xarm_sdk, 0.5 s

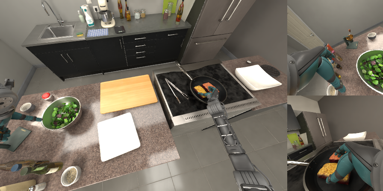R 646 -514 127, 77 17 -62, 38 -90 22, 81, tips 15 -1 125, 21 94 126, 4 95 125, -12 96 122. L 353 503 352, 2 0 -100, 43 -90 1, 96, tips 15 12 123, 21 -106 124, 4 -106 125, -13 -107 122. Base. Head -3 58. Camera 228 -3 764, 52 -2 -85, -4 -100 0
right.set_servo_cartesian([645.6, -513.8, 127.0, 160.4, -49.0, 37.8])
right.set_gripper_position(715)
right.move_thumb(15.2, -1.3, 124.6)
right.move_index(20.9, 94.5, 125.6)
right.move_middle(4.1, 94.5, 125.3)
right.move_ring(-12.4, 95.8, 121.6)
left.set_servo_cartesian([353.3, 502.7, 351.6, 179.4, -0.7, 25.3])
left.set_gripper_position(850)
left.move_thumb(15.0, 12.0, 123.1)
left.move_index(21.1, -105.6, 124.2)
left.move_middle(4.0, -106.2, 125.3)
left.move_ring(-12.6, -106.9, 121.5)
base.move(0.0, 0.0, 0.0)
head.move(-2.6, 58.4)

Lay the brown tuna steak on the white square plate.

right.set_servo_cartesian([659.0, -509.2, 92.4, 160.3, -49.0, 37.7])
right.set_gripper_position(622)
right.move_thumb(15.2, 6.5, 124.6)
right.move_index(20.9, 90.4, 125.6)
right.move_middle(4.1, 89.8, 125.2)
right.move_ring(-12.4, 91.9, 121.6)
left.set_servo_cartesian([353.3, 502.3, 351.4, 179.3, -0.7, 25.3])
base.move(0.1, 0.0, 0.0)
